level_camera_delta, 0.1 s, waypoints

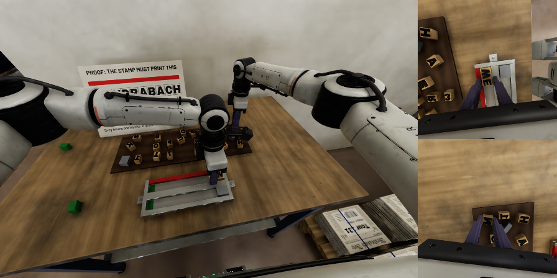R 122 431 506, 0 100 0, -7 0 -100, 29. L 11 429 243, 1 100 1, 19 0 -98, 36. Base. Camera 465, 0 72 70, 100 0 0

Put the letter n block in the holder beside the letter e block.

R504477499500501500493 L495478501500500500500 B500500500
